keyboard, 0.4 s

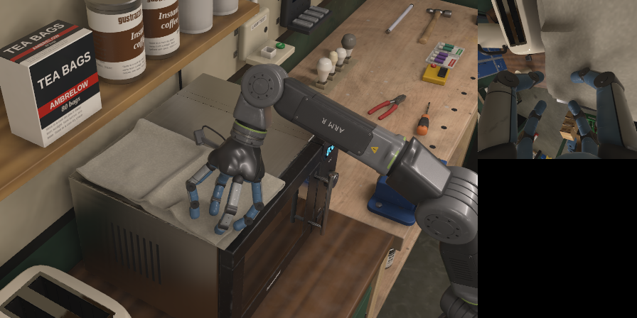R -14 769 805, -30 88 -37, 94 34 3, 63, tips 0 -40 146, 39 0 146, 0 40 146, -40 0 146. Camera 1093, 2 62 78, 100 -3 0

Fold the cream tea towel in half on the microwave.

> a1 f2 w5 x11 thumb 0 5 1 index -4 0 1 middle 0 -4 1 ring 3 0 1
